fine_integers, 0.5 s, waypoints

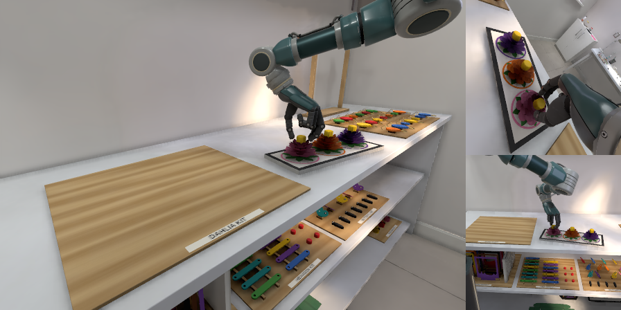R 317 -480 78, 0 0 -100, -94 -34 0, 35, tips 15 22 125, 23 72 126, 7 72 126, -10 40 66, -21 39 59. Base. Camera 100 158 261, 54 -77 -35, -82 -57 -2
31689,-48045,7812,25674,-18088,-28,3534,1502,2151,12468,2347,7159,12574,656,7210,12554,-968,4007,6624,-2111,3922,5921,0,0,0

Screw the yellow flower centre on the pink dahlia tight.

31655,-48117,7973,29859,-9711,26,3527,1488,2136,12467,2344,7166,12572,653,7217,12550,-972,4006,6637,-2090,3922,5913,2,1,3
